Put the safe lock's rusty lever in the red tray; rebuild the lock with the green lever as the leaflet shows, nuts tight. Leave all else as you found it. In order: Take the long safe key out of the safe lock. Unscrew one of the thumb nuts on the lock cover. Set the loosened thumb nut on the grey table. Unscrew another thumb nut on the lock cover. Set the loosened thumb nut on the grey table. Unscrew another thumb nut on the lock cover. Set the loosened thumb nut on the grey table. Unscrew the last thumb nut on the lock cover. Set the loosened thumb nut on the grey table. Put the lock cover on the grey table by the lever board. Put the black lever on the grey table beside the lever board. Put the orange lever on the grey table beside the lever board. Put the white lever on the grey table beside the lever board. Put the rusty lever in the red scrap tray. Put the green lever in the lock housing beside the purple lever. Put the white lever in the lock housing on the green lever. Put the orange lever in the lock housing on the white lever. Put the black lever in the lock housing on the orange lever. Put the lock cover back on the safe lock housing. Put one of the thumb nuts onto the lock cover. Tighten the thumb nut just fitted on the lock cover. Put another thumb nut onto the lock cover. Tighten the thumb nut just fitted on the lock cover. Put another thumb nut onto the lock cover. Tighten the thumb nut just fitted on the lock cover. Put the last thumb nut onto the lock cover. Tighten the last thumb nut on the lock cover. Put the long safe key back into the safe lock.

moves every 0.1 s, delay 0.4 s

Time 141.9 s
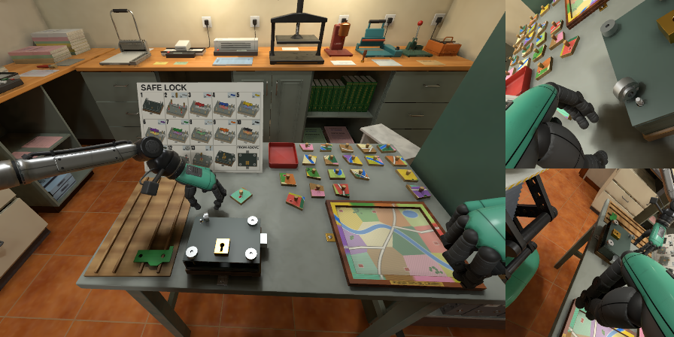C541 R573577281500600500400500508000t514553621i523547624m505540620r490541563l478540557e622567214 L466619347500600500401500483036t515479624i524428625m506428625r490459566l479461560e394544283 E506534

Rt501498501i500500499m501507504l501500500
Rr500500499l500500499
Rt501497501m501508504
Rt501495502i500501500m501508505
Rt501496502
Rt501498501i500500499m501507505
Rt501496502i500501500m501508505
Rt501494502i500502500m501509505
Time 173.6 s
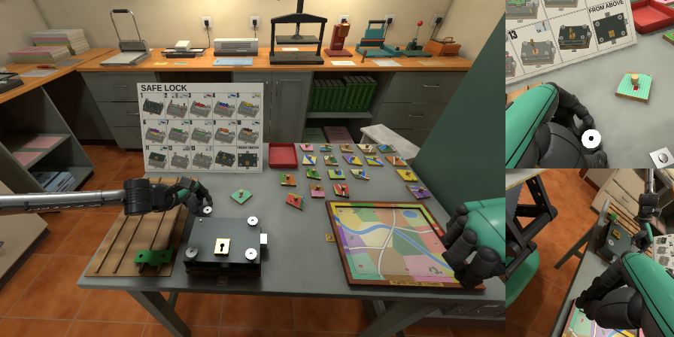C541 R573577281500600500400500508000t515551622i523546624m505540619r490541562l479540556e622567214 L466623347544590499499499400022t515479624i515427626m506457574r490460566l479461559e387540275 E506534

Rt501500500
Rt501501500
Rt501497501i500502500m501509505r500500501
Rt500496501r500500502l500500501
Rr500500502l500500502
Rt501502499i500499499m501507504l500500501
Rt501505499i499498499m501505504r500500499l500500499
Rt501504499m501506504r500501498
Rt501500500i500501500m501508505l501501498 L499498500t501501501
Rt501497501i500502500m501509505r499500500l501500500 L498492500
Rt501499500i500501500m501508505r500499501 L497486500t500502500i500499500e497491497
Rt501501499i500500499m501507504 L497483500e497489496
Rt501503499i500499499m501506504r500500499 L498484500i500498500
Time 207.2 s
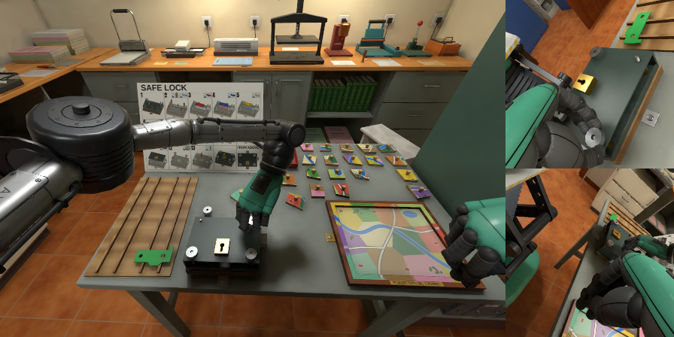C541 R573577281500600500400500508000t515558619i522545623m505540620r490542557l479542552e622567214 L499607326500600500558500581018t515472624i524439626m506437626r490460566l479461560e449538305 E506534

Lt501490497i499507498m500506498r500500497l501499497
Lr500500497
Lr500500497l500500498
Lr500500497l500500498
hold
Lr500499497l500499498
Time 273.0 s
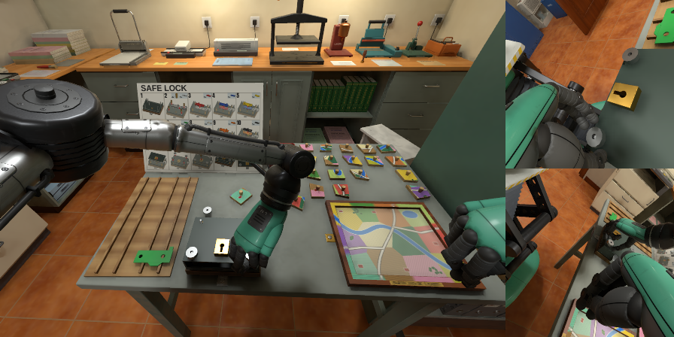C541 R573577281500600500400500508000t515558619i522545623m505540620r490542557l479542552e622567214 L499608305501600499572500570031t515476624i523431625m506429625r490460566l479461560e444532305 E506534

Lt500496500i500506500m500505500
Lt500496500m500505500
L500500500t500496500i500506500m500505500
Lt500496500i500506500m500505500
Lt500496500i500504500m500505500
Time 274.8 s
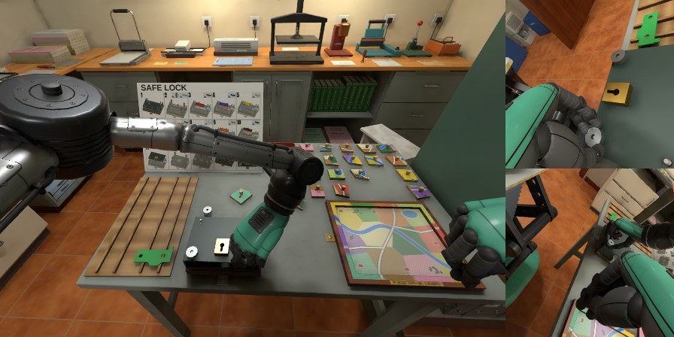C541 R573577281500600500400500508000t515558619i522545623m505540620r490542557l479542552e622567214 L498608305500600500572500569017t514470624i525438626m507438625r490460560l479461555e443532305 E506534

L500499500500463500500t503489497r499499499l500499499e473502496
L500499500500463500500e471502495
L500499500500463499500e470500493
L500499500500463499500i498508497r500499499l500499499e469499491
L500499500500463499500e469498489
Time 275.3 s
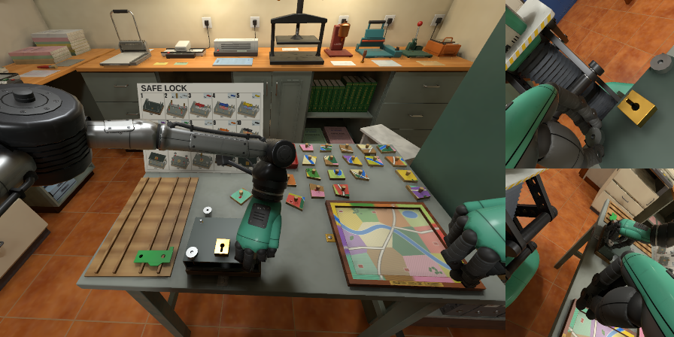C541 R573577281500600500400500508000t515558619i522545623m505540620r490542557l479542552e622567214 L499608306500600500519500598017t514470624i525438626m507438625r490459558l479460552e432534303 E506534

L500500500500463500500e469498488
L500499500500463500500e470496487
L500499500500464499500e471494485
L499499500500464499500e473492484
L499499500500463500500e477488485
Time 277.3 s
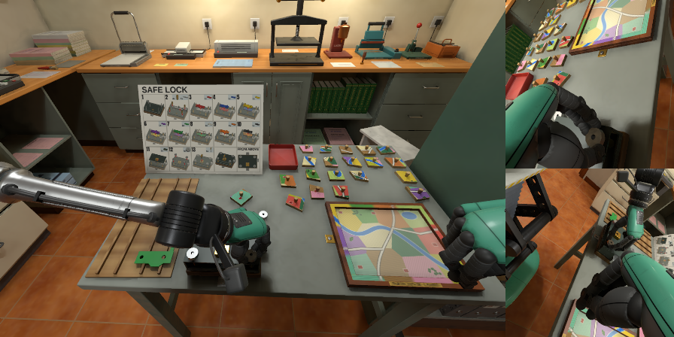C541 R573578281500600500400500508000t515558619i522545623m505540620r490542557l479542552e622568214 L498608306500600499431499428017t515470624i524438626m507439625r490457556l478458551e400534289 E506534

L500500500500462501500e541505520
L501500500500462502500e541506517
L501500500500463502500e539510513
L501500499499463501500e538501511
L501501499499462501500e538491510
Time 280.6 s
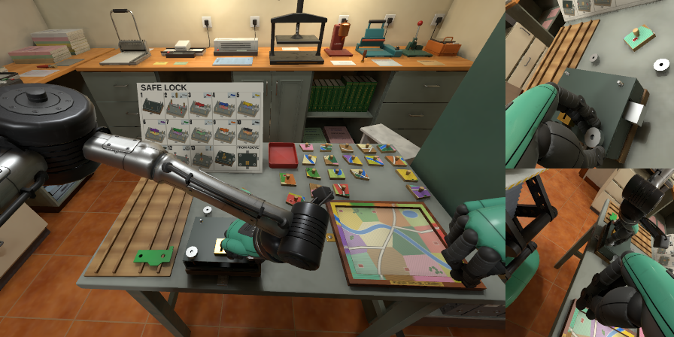C541 R573577281500600500400500508000t515558619i522545623m505540620r490542557l479542552e622567214 L498607305500600500576500435023t514474624i524435626m507435625r490457556l478458551e440534304 E506534

L500500500500509500500m500501500r500500502l500500502e499487499
L500499500500520500500e496477498
L500499500500533500500r500500502l500500502e486475496
L499500500500543500500r500500502l500500502e472485495
L499499500500547499500r500500502e463487491
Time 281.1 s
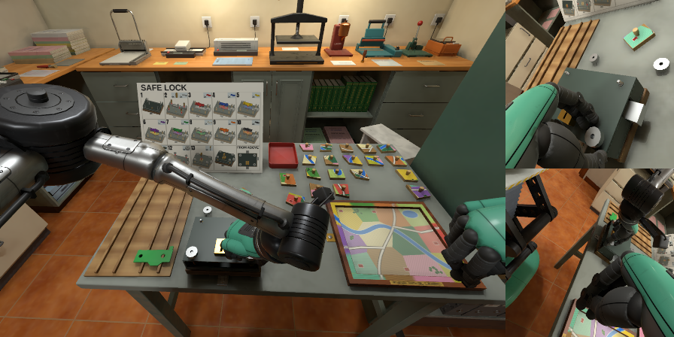C541 R573577281500600500400500508000t515558619i522545623m505540620r490542557l479542552e622567214 L498608305500600500575500433034t515478624i524429625m507428625r490460561l479461556e439532304 E506534

L499501499500548500500r500500502l500500502e459488489
L499498500500549499500e457484483
Re501501500 L499501499500549500500e455488481
L500498500500548499500e454494477
L500499500500548499500m500499500e453509476
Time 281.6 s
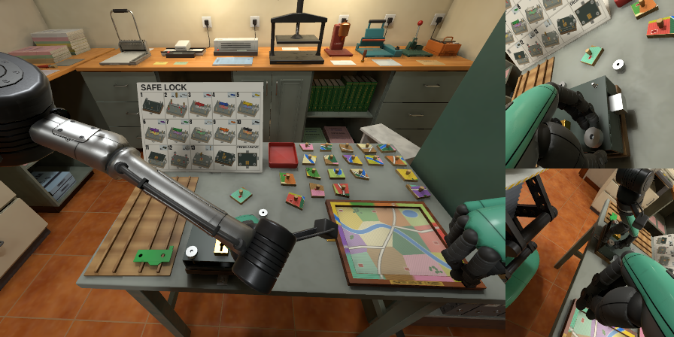C541 R573577281500600500400500508000t515558619i522545623m505540620r490542557l479542552e622567214 L498608306500600499516499401034t515478624i524429625m507429625r490460565l479461559e426523301 E506534

Re499501499 L499502499499549499500e460513478
L499500501499545499500
Rl500500499 L500498502500532499500
Rt502504498i499496498 L501501501500521499500
L501500501500516499500
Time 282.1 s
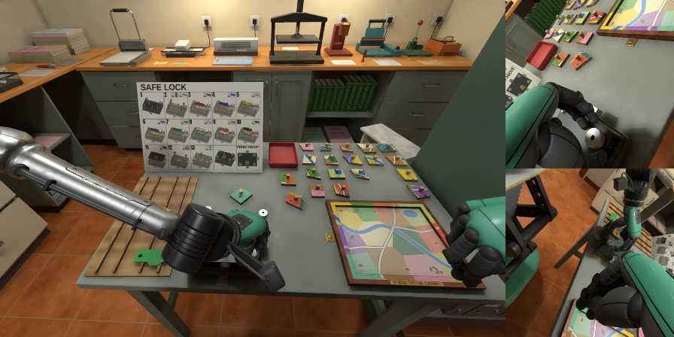C541 R573576280500600500400500508000t515558618i522545623m505540620r490542557l479542552e622566214 L498607305499600500433499426034t515478624i524429625m507429625r490460566l478461560e403521290 E506534

L500500500499515500500
L499500500499515500500
L499499501500515500500e519477501
L500499502501516500500e499504501
L501500501500518500500e480532502
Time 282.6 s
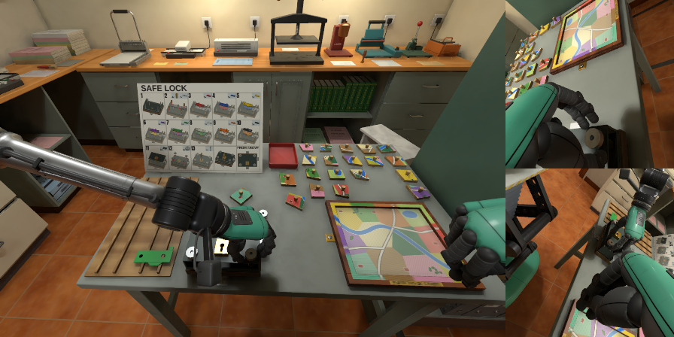C541 R573577281500600500400500508000t515559618i522544622m505541620r490542557l479542551e622567214 L498608306500600500406500467034t515478624i524429625m507429625r490460566l478461560e406512288 E506534

L499500499499519500500e475544501
Re500501501 L498499499500519500500e482540500
L499500499500520499500e489536501
L501499501500528500500e498534505
L500501500500540500500e512529512
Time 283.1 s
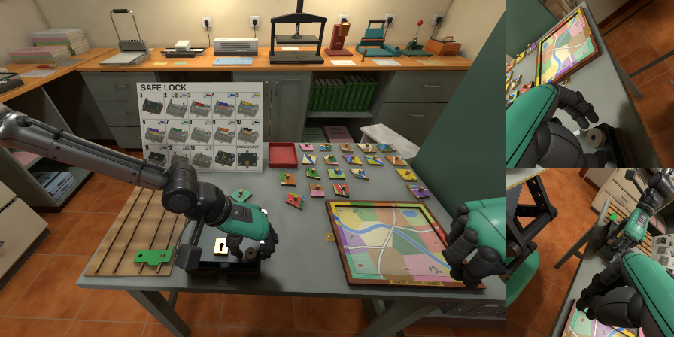C541 R573576281500600500400500508000t515559618i522544622m505541620r490542557l479542551e622567214 L498607306499600500400499497034t515478624i524429625m507429625r490460566l478461560e404517289 E506534

L500501500500547500500e523520517
L500500500500549500500e531513519
L500499500500549500500e536509520
L501499500500549500500e539505519
L501500500500548501500e542503516
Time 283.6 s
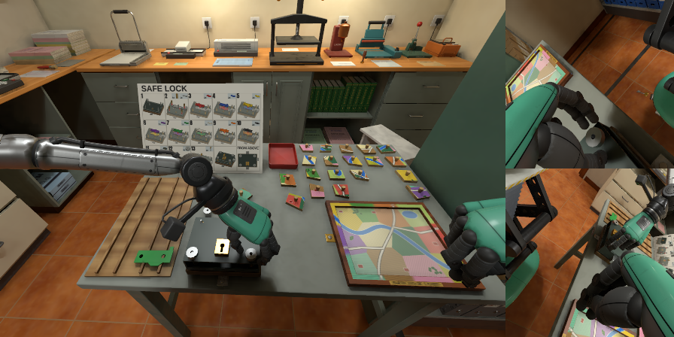C541 R573577281500600500400500508000t515559618i522544622m505541620r490542557l479542551e622567214 L498608306500600500413500549034t515478624i524429625m507429625r490460566l478461560e407533294 E506534

L501499501501548501500e542499513
L500500500501549500500e541497510
L500502500501549501500e540494508
L500500501501549501500e537489505
L499500501502548501500t500498500m500501500e532491503
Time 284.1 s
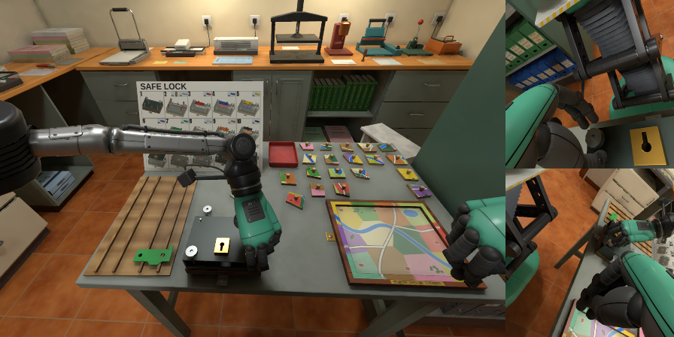C541 R573577281500600500400500508000t515559618i522544622m505541620r490542557l479542551e622567214 L499607306501600500482500598034t515478624i524429625m507429625r490460566l479461560e426536302 E506534

L499499501502539501500t501497499e522493501
L499500500501527501500t500499500e515494500
L499500501501515501500t500498500e508496500
L500500501t500494499i499502500m500502499r500500499l500500498
Lt501490498i499505500m500505499r500500497l501500497
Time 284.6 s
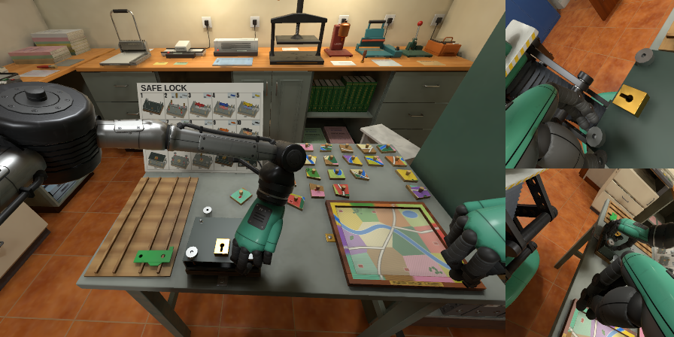C541 R573577281500600500400500508000t515559618i522544622m505541620r490542557l479542551e622567214 L499607305501600499564500577033t515477624i524429625m507429625r490460566l478461560e442533304 E506534

Lt500500501i500500501m500501500r500500501l501500500
Lt500504501i501504500m500503501
Li501505500m500503501r500500502l500500502
Li500506500m500504501
Li500505500m500505500
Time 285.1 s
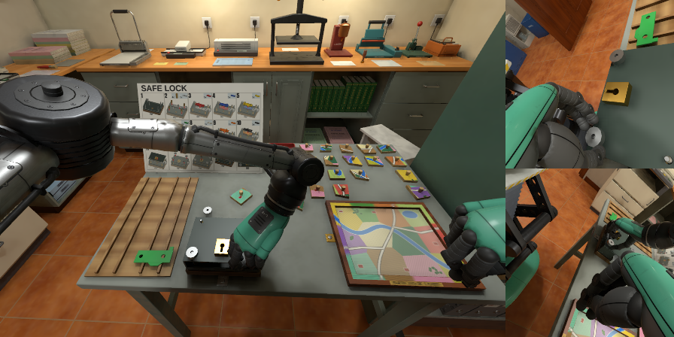C541 R573577281500600500400500508000t515559618i522544622m505541620r490542557l479542551e622567214 L499608305500600500577500564023t515470623i523432625m506433624r490460564l479461558e445532304 E506534

Li500505500m500505500
Li499500500m500503500
Lt500495499i499503499m500502499r500500499l500500499
Lt501491498i499505498m500504497r500500497l500500498
Lt501489497i499506498m499505497l500500497
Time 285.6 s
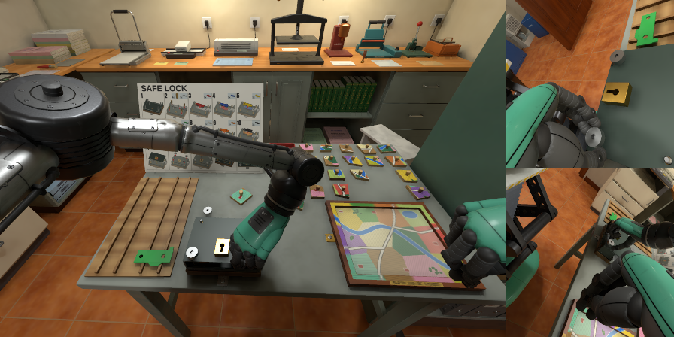C541 R573577281500600500400500508000t515559618i522544622m505541620r490542557l479542551e622567214 L498608305500600500577500564022t515475624i524438626m507438626r490460566l479461560e445532305 E506534

Li499506498r500500497
Lt501491498i499507498m500506498r500500497l501499497
Lr500500497
Lr500500497l500499498
Lr500500497l500500498
hold
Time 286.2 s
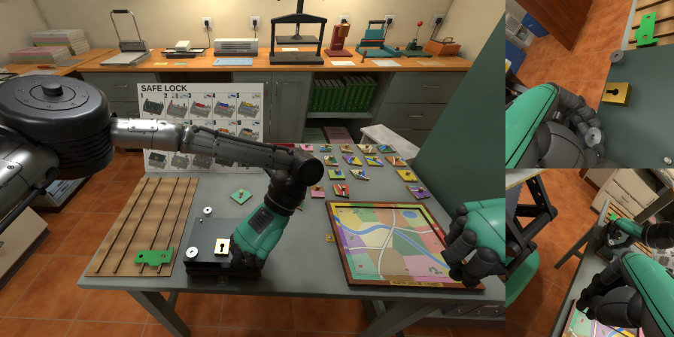C541 R573577281500600500400500508000t515559618i522544622m505541620r490542557l479542551e622567214 L498608305500600500577500564017t515470623i524438625m506438625r490460562l479461556e445532305 E506534

L500499500500497500500r500499498l500500498
L500499500500490500500
L500499501500481500500
L500499501500472500500r499499499l500499499e486503500
L500499501500466500500e481502499
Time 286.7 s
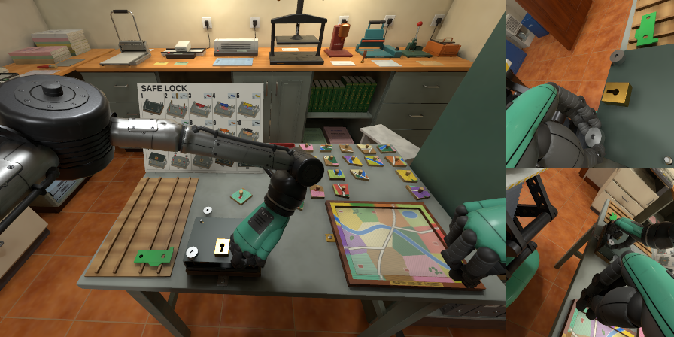C541 R573577281500600500400500508000t515559618i522544622m505541620r490542557l479542551e622567214 L498608305500600500576500565017t515470624i524438625m507438625r490460558l479460553e444532305 E506534

L500500501500463500500e477503498
L500500500500463500500r500499499l500499499e474502496
L500500500500463499500e472502495
L500499500500462499500e470501494
L500500500500462500500e469500492
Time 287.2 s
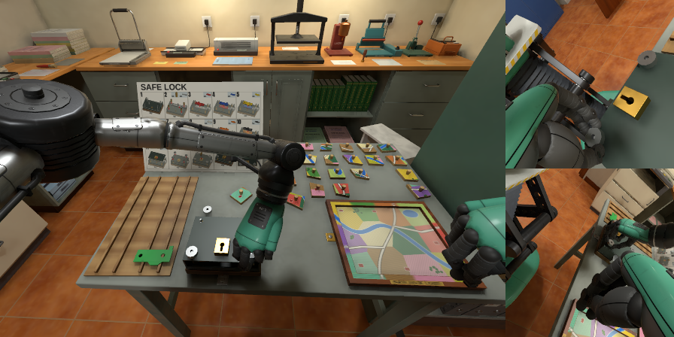C541 R573576281500600500400500508000t515559618i522544622m505540620r490542557l479542551e622567214 L499607305500600500535500594017t515470624i524438625m507438625r490458557l478459552e437533304 E506534

L499500500500463500500e469499491
L499500500500463499500e468498489
L499500500500463499500e468498487
L499499501500463500500e470495486
L499500501500463500500e473493485
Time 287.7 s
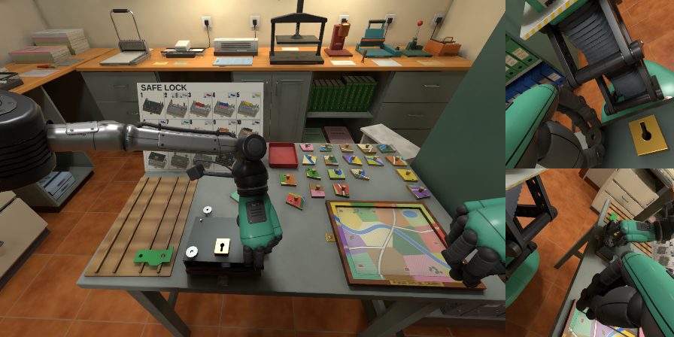C541 R573577281500600500400500508000t515559618i522544622m505540620r490542557l479542551e622567214 L499607306499600501468499595017t515470624i524438625m507439625r490458556l478458551e422533301 E506534

L499500500500463499500e474492484
L499500500500463499500e477488484
L499500500500463500500e482484486
L499500500501464500500e487480488
L499500500501467500500e491483490
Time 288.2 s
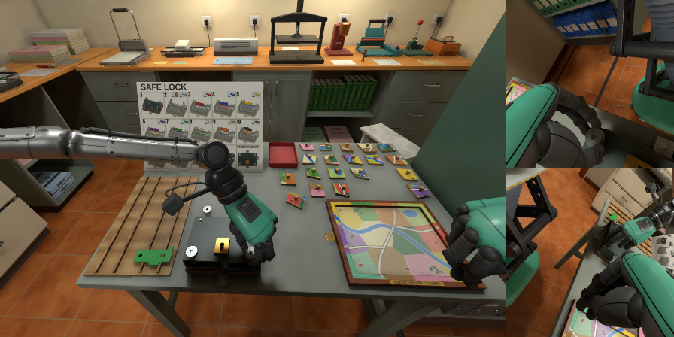C541 R573577281500600500400500508000t515559618i522544622m505540620r490542557l479542551e622568214 L498607306499600500419499559017t515471624i524439625m507439625r490458556l478458551e409532295 E506534

L499500500500470500500e494487493
Re500500501 L499500499500471500500e494496494
L499501499500471500500e490514494
L499500500500469501500t503491498m499505499r500499500e490520496
L499500500500466501500
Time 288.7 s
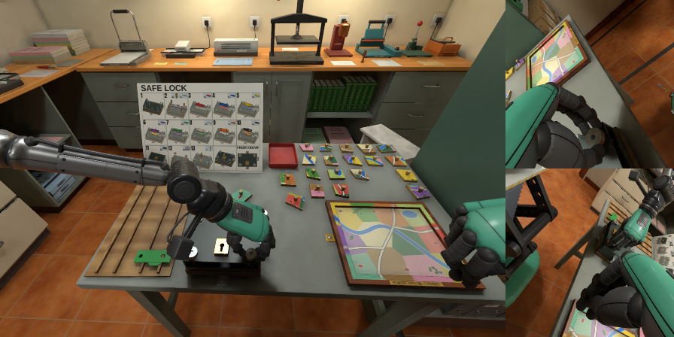C541 R573577281500600500400500508000t515559618i522544622m505540620r490542557l479542551e622567214 L498608306500600500400500494017t515471624i524438625m507439625r490458556l478458551e401523288 E506534

L499501499500463500500
L499500500501462500500
L500500500501462500500e517513514
L500500499501463501500e525510519
L500500499500463501500e530510520
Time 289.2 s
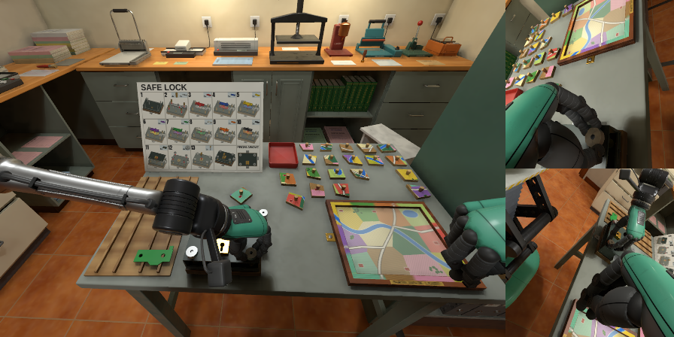C541 R573576281500600500400500508000t515559618i522544622m505540620r490542557l479542551e622567214 L498607306500600499420499440017t515470624i524439625m506439626r490457556l478458551e398531287 E506534

L500500499500463501500e534511520
L500500499500463501500e537511520
L500500499500462501500e540508519
L500500500500462501500e539509515
L501500500500463502500e538507512
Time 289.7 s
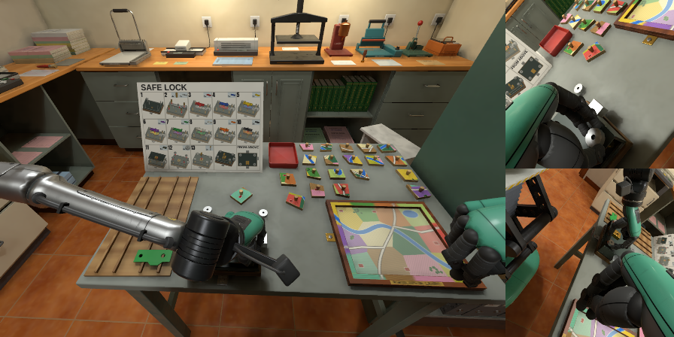C541 R573577281500600500400500508000t515559618i522544622m505540620r490542557l479542551e622567214 L498607306501600499476500403017t515471624i524439625m506439626r490457556l478458551e409537295 E506534

L501500499499463502500e538498511
L500500499499463501500e538487509
L500500499500466501500e533483507
L500500499500472501500e526486504
L500500499499481501500e517491502
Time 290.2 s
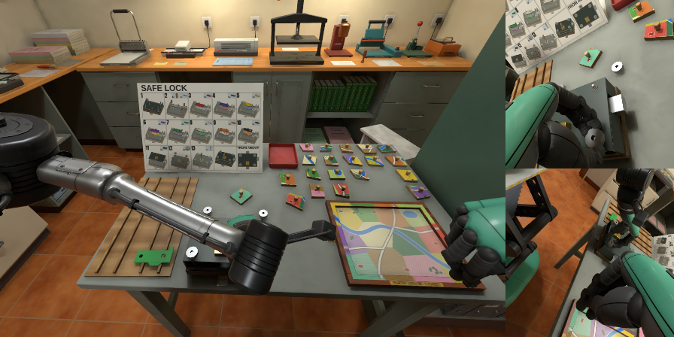C541 R573577281500600500400500508000t515559618i522544622m505540620r490542557l479542551e622567214 L498607306501600500542499409017t515471624i524439625m506439626r490457556l478458551e428540303 E506534

L500499499499490501500e509495500
hold
hold
hold
hold
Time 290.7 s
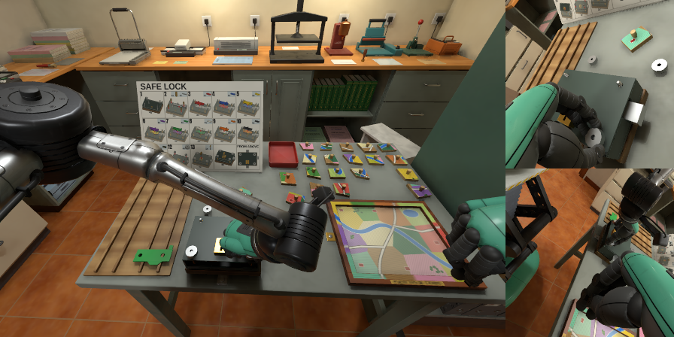C541 R573576281500600500400500508000t515559618i522544622m505540620r490542557l479542551e622567214 L498607305501600500576499435017t515471624i524439625m506439626r490457556l478458551e439533304 E506534

hold
hold
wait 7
Lt501494499i499504499m501502499
Lt500499500i500501500m500501500
Lt500501500i500499500m500499500
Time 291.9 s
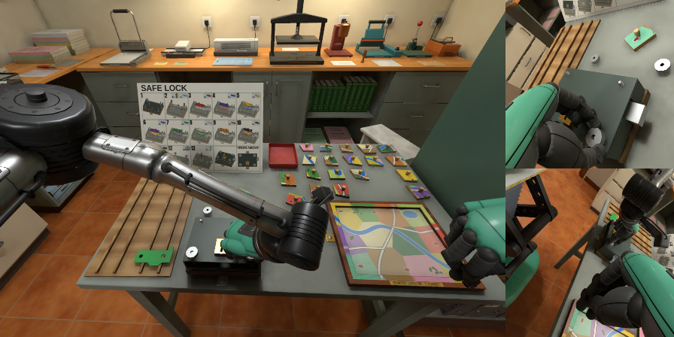C541 R573577281500600500400500508000t515559618i522544622m505540620r490542557l479542551e622567214 L498607305500600500576500435019t515471624i525437626m506438626r490457556l478458551e439534304 E506534

Lt500502500i500499500m499499500
Lt500502500i500498500m500498500
Lt500503500i500498500m500497500
L500500500t500507500i499492499m500490499r500501502l500501502
Lt500505500m500492499r500503504l500501503
Lt500502500i499495500r500502507l501502506
Lm501499500l500501504
L500500500500503500500r500500504l500500503
L500500500500510500500r500500502l500500502e499486499
L500500500500521500500r500500502e496477498
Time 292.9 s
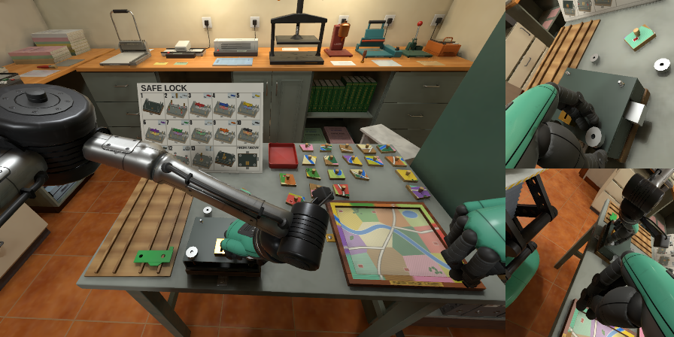C541 R573577281500600500400500508000t515559618i522544622m505540620r490542557l479542551e622567214 L498607305500600500576500435034t515478624i524429625m505429625r490459560l478460554e439534304 E506534

L500500500500534500500l501501502e486476496
L500500500500544500500e471486494
L499499500500548500500e462488491
L499500499500548499500e458487488
Re501500501 L499499499500548499500e456486484
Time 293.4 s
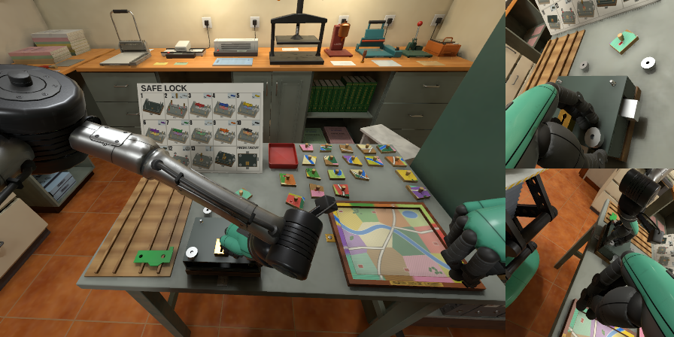C541 R573577281500600500400500508000t515559618i522544622m505540620r490542557l479542551e621567214 L498608305500600499554500416034t515477624i523429625m506428625r490459565l478460558e437527304 E506534

L500499500500548500500e455487481
L500498500500549499500e454494477
L499501499499549499500e451513475
L499498500500549499500e461510477
Re500498498 L498500501500543499500e482494485
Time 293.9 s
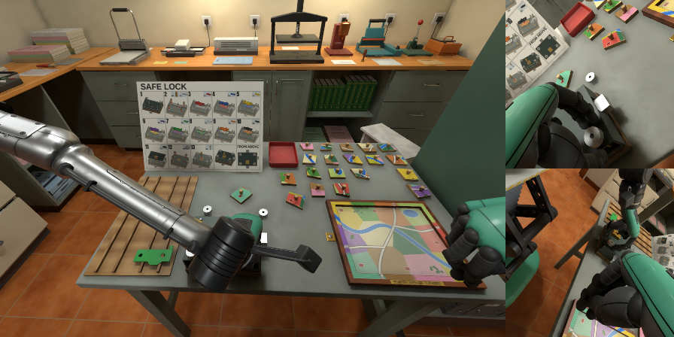C541 R573576281500600500400500508000t515559618i522544622m505540620r490542557l479542551e622567214 L498607305499600500470499405034t515477624i523429625m506428625r490459566l479461559e416519296 E506534

L500499502500531498500e498482493
L501500501500522499500
L501499501500518500500
L500500500499517500500
L499500500499516500500e521474502
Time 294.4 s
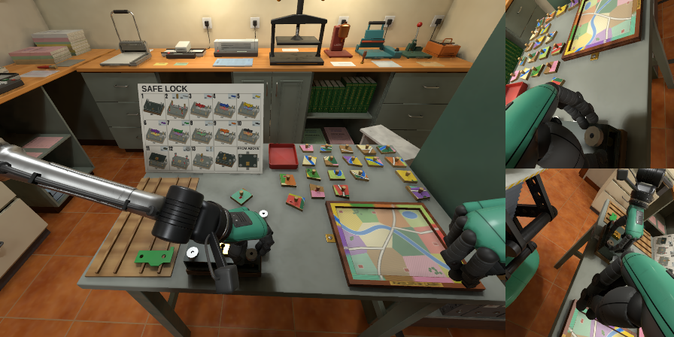C541 R573577281500600500400500508000t515559618i522544622m505540620r490542557l479542551e622567214 L498608306499600500411499454034t515477624i523429625m506428625r490459566l479461559e403518288 E506534

L500499502500516500500e506495502
L501499501501518500500e487523502
L500500500500520499500e478540501
Re500503502 L498500500499520500500e481542501
L499500500500520500500e487538501
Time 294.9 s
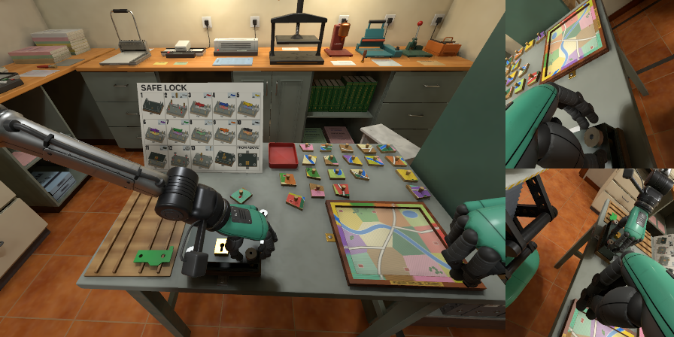C541 R573577281500600500400500508000t515559618i522544622m505540620r490542557l479542551e622567214 L498607306499600500401499484034t515477624i523429625m506428625r490459566l479461559e409508289 E506534

L500499500500527500500e496535504
L500501499500538500500e509530511
L500500500500546500500e521522516
L501500500500548500500e530515519
L501499501500548500500e536508520
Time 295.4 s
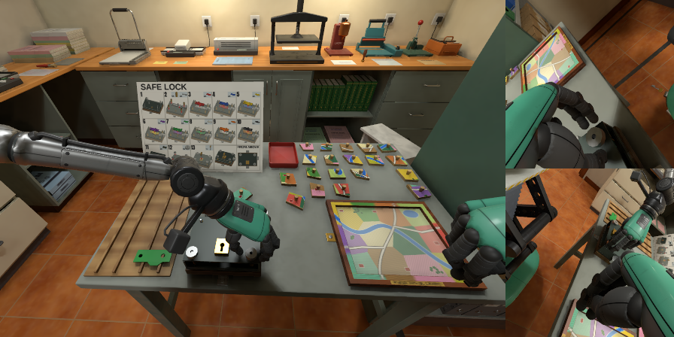C541 R573577281500600500400500508000t515559618i522544622m505540620r490542557l479542551e622567214 L498607306499600500403499523034t515477624i523429625m506428625r490459566l479461559e402528290 E506534

L500501500500549500500e539506519
L500500500500549500500e541503517
L501499500500549500500e542500514
L500501500501549501500e541499511
L500500500501549501500e540494508
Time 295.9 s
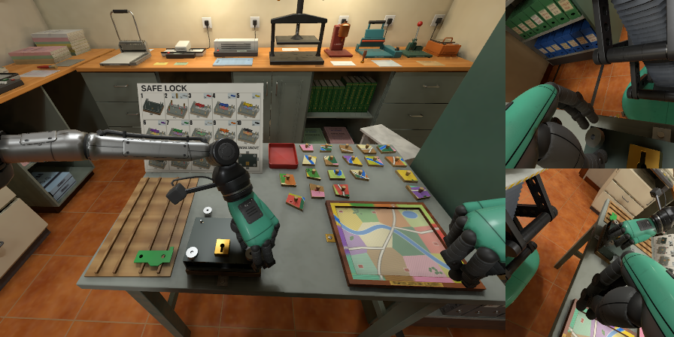C541 R573577281500600499400500508000t515559618i522544622m505540620r490542557l479542551e622567214 L498607306500600500454500589034t515477624i523429625m506428625r490459566l479461559e417535299 E506534

L500500500501548501500e537490506
L500500500502548501500i500501500e533490504
L500500501502541501500t500498500m500501500e525493502
L500500501501530501500t500494499i500503499m500503499r500500499l500500499e517494500
L499500501501517501500t500499500i500501500m500501500r500500501l500500501
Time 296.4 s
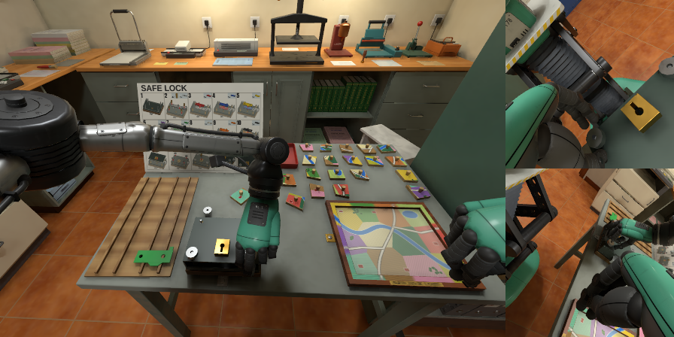C541 R573577281500600500400500508000t515559618i522544622m505540620r490542557l479542551e622567214 L499607305501600499540500592034t515477624i523429625m506428625r490459566l479461559e437534304 E506534

L499500500501507500500t500495499i500503499m500502499r500500499l500500499
L500500500t500502501i500499501m500500501r500500501l500500501
Lm500499501
Lt500498501i500503501m500504501
Lt500495500i500506500m500505500
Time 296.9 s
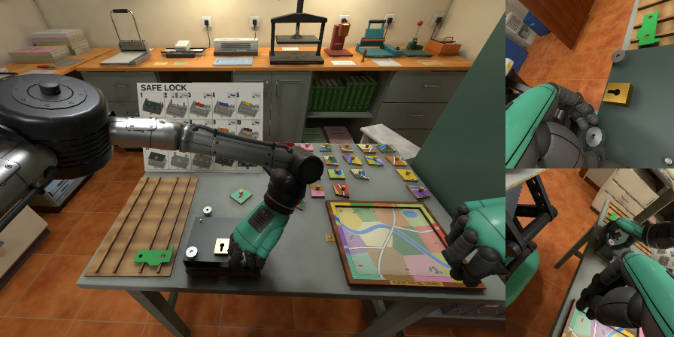C541 R573577281500600500400500508000t515559618i522544622m505540620r490542557l479542551e622567214 L498607305501600500577500564028t515474624i523431625m506430625r490459566l479461559e444531305 E506534

Lt500494500i500507500m500506500
Lt500495500i500507500m500506500
Lt499500500i500507500m500506500
Lt500497499i500503499m500501499
Lt500492498i499504498m500502498r500500499l500500499
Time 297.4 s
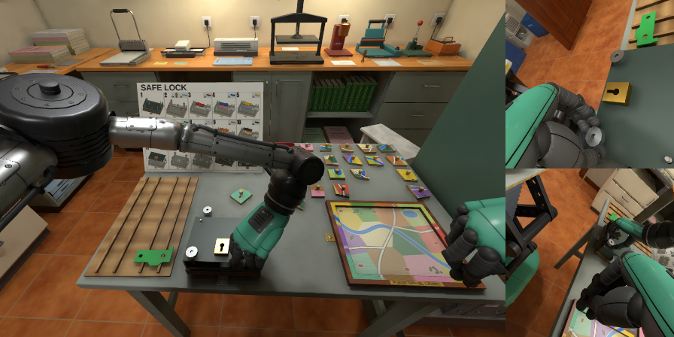C541 R573577281500600500400500508000t515559618i522544622m505540620r490542557l479542551e622567214 L499607305501600500577499564021t515471625i524436626m506435626r490459566l479461560e444531305 E506534

Lt501487496i499505497m500504497r500500497l500500497
Lt501487496i499507498m499505498l501500497
Lr500500497
Lr500500497l501499498
Lt501489497m500505498l500500498
Lr500500497l500500498
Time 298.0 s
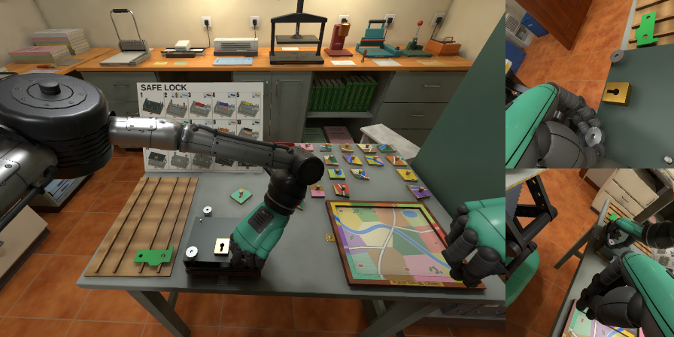C541 R573577281500600500400500508000t515559618i522544622m505540620r490542557l479542551e622567214 L499607305501600500577499564017t515469624i524438626m506437625r490459564l479461557e444531304 E506534

Lr500500497l500500498
hold
L500500500500498500500r500499497l500499498
L500499499500492500500
L500499499500483500500
L499499499500474500500r499499499l500499499
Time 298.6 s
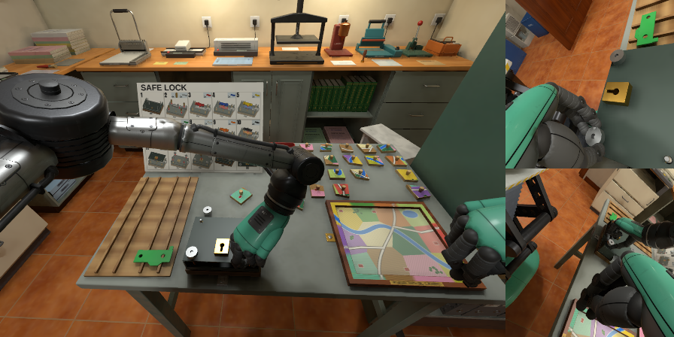C541 R573577281500600500400500508000t515559618i522544622m505540620r490542557l479542551e622567214 L499607305501600500577499564017t515469624i524438626m506438625r490460559l479460554e444531304 E506534

L499499499500467500500e482503499
L499499499500463500500e479501498
L500499500500463500500t502488497m500503499r500499499e475501497
L500499500500463500500e473502496
L500499500500463499500e471502494
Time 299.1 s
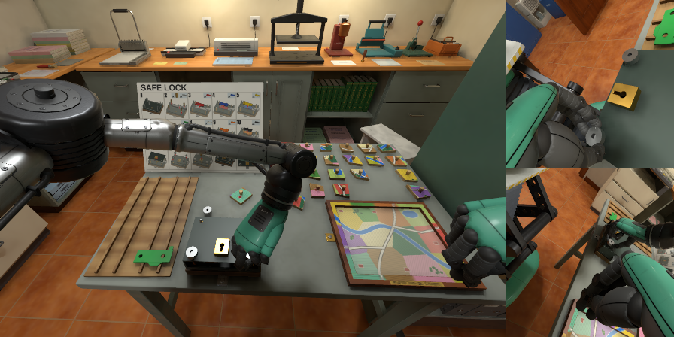C541 R573577281500600500400500508000t515559618i522544622m505540620r490542557l479542551e622567214 L499607305500600500555499583016t515470624i524438626m506438625r490458557l478459552e439533304 E506534

L500499500500463499500e469500492
L500499499500463499500e469499491
L500499499500463500500i498508497e469499489
L500499500500463500500e469497487
L500499500500463499500e470495486
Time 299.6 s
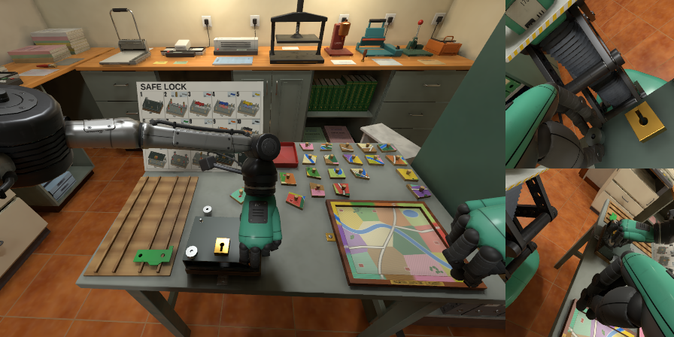C541 R573577281500600500400500508000t515559618i522544622m505540620r490542557l479542551e622567214 L499607306500600501490499600016t515469624i525438626m506438625r490457556l478459551e425534302 E506534

L500499499500464499500e471494486
L500499500500464499500e474492485
L500499500500463500500e477489485
L500499500500463500500t504488497i498507498e482484486
L500500500500464500500
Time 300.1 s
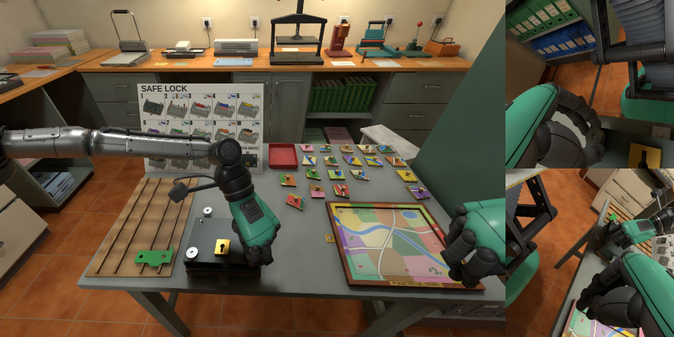C541 R573577281500600500400500508000t515559618i522544622m505540620r490542557l479542551e622567214 L499607306500600500430499571016t514470624i524439626m506438625r490457556l478459551e410532295 E506534

L500499500500466500500e489483489
L500500500500468500500e493487492
L500500499500469500500e494495494
L500500499500470500500e490511494
L500500499500469500500e489521495
